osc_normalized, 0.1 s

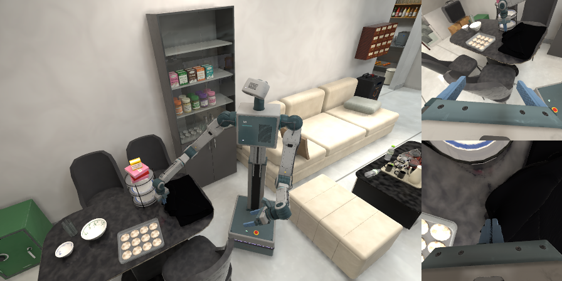R 474 -673 838, -3 0 -100, -91 41 3, 2. L 665 27 1099, 0 -83 -56, -94 19 -29, 110. Camera 1448 114 2162, -79 -28 -55, -29 96 -8

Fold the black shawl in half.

[-0.030, 0.010, 0.080, -0.038, 0.004, 0.007, 1.00, 0.000, 0.000, 0.000, 0.000, 0.000, 0.000, -1.00]
